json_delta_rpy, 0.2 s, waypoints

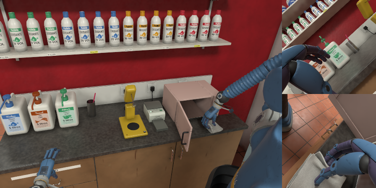R 281 -717 895, -15 -16 -98, 67 71 -22, 38, tips 15 14 144, 23 67 142, 6 68 142, -11 68 138. L 938 119 926, 42 -64 -65, -35 54 -76, 116, tips 15 27 139, 23 -111 142, 6 -111 142, -10 -112 137. Camera 176 569 1821, 42 -76 -50, -87 -49 3

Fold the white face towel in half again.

{"right": {"position": {"x": 0.4, "y": 0.2, "z": 1.0}, "rotation": {"roll": 0.3, "pitch": -0.8, "yaw": 0.0}, "grip": 0.25, "thumb": {"thumb_x": 0.0, "thumb_y": 5.0, "thumb_z": 0.0}, "index": {"index_x": 0.0, "index_y": -5.0, "index_z": 0.0}, "middle": {"middle_x": 0.0, "middle_y": -5.0, "middle_z": 0.0}, "ring": {"ring_x": 0.0, "ring_y": -5.0, "ring_z": 0.0}}, "left": {"position": {"x": -0.7, "y": 0.8, "z": 0.2}, "rotation": {"roll": -0.1, "pitch": 0.2, "yaw": 0.0}}}
